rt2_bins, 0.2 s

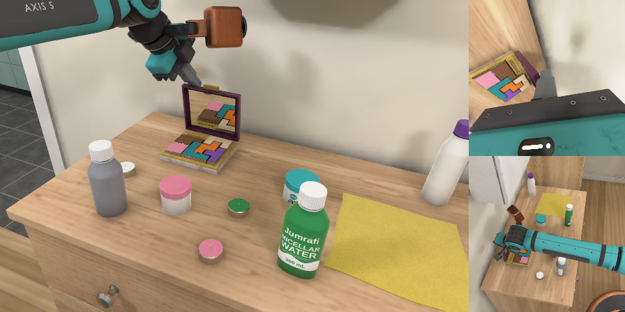R 768 -197 137, 51 -33 -80, 82 -11 56, 0. Camera 92 -449 404, 82 18 -54, 25 -97 5

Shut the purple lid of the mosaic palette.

0 108 131 123 128 128 128 255
